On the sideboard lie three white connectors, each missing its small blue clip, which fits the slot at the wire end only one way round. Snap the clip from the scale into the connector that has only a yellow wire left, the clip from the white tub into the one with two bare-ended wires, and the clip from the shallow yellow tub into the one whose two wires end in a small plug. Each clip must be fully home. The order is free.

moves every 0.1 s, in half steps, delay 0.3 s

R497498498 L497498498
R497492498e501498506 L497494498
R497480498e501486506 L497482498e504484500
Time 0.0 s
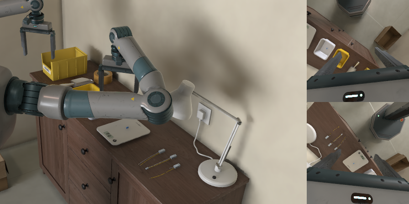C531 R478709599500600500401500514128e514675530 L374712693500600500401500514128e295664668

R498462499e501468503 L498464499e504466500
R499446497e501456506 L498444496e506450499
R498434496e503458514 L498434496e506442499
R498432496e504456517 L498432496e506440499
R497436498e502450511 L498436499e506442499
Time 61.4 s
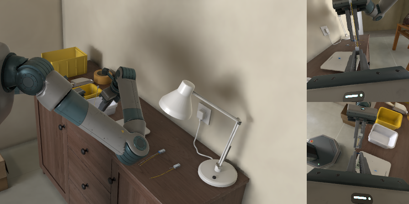C531 R455748636459585532561500579012e495727538 L448757641577521440439500421012e321730642

hold
hold
hold
hold
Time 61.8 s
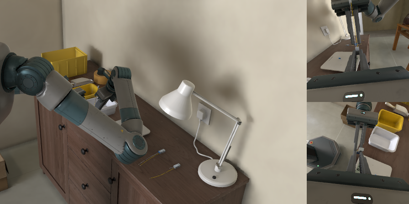C531 R451749639459585532561500579012e493729542 L448757641577521440439500421012e321730642

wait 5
R496496500
R494498498
R493500500
R494504498
R496506500
R496506500
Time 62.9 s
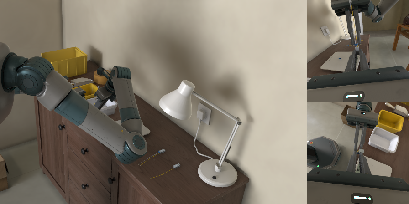C531 R450749639459585532561500579012e493729543 L448757641577521440439500421012e321730642

R497506501
R497506501
R497506501
R497506498 L497498498
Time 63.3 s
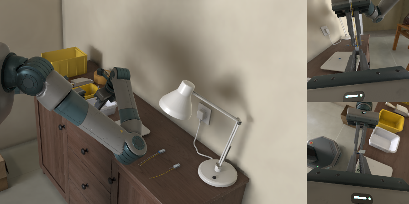C531 R450750639459585532561500579012e493730543 L448757641577521440439500421012e321730642

R497506498
R497506498
R496508500
R496510500
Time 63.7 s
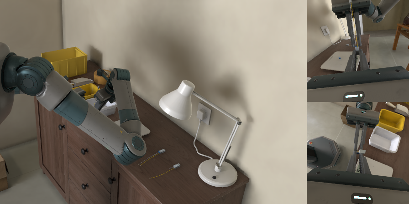C531 R449752640458585532561500579012e492730543 L448757641577521440439500421012e321730642

R496510500
R496512500
R496512500
R496514500
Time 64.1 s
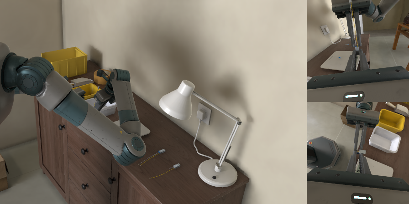C531 R449752640458585533561500579012e492731542 L448758641577522440439500421012e321730642

R498498499500500500500 L497498498500500500500
R498496496
hold
L497498498
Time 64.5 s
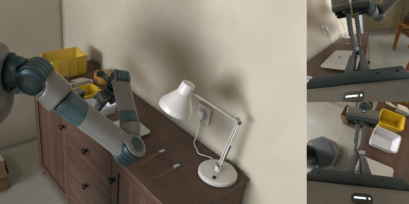C531 R449753640458585532561500579012e492731542 L448758641577523441439500421012e320730643

hold
R498498499501500498500
hold
R499496497
R499492497503502499500
hold
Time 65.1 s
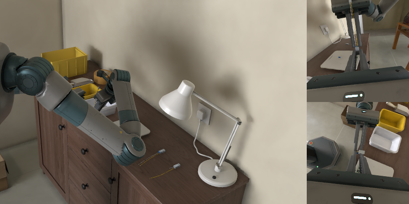C531 R449753640458585532561500579012e492731542 L448758641577523440439500421012e320730643

hold
R499494497501500498500
hold
hold
R497498498
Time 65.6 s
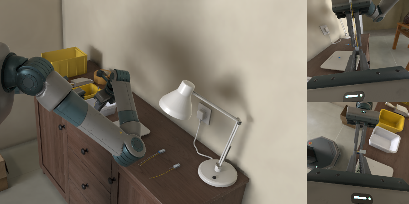C531 R449752640458585533562499579012e492731542 L448758641577522440439500421012e321729643

R497500498500500500514
R497500498500500500511
hold
hold
R498498499502500501500
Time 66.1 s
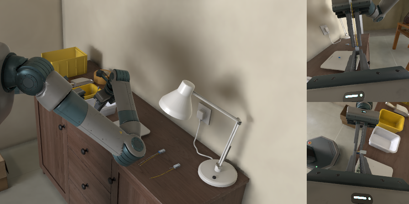C531 R449752640459585533561499579026e492731542 L448758641577522440439500421012e320730643

R498500499507500507507
R496502500512500515500
R496504500518500523500
R496504500522500528500
R496504500526500533500
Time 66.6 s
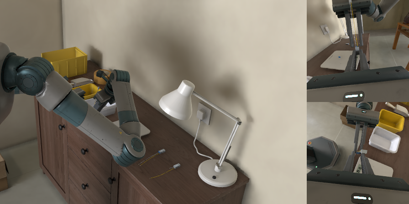C531 R449753640458584534561499579023e491731541 L448758641577523441439500421012e320730643

R496504500526500533500
R498504499524500529500
R498502499520500525500
R498500499514500519500
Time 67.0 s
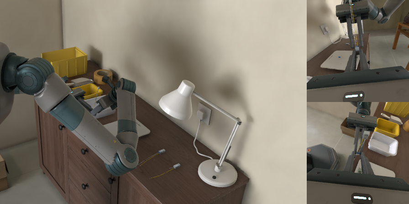C531 R449753640446572543561499579023e485738533 L448758641577523441439500421012e320730643

R498500499510500514500
hold
hold
hold
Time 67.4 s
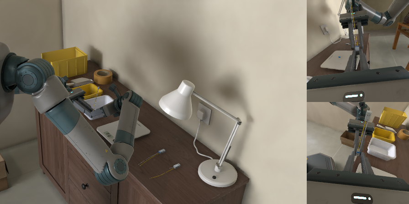C531 R449754640436557551561499579023e477744527 L448758641577523441439500421012e320730643

hold
R497498498500500500477
hold
hold
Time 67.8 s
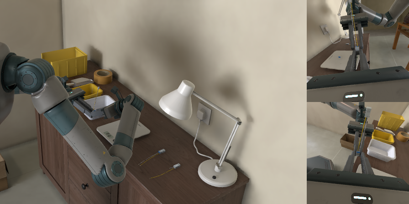C531 R449754640434554552561499579023e475745526 L448758641577523441439500421012e320730643

hold
L498498499500500500518
hold
hold
hold
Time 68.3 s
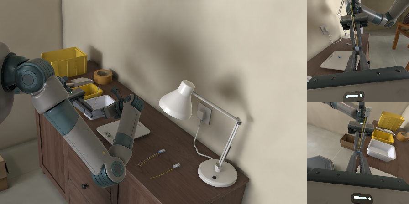C531 R449754640434554552561499579013e475745526 L448758641577523440439500421012e320729643

R507498493500500496500
R523500479503498488500
R539504468502494478500
R549508464504492467500
R552512467504490460500e526470478
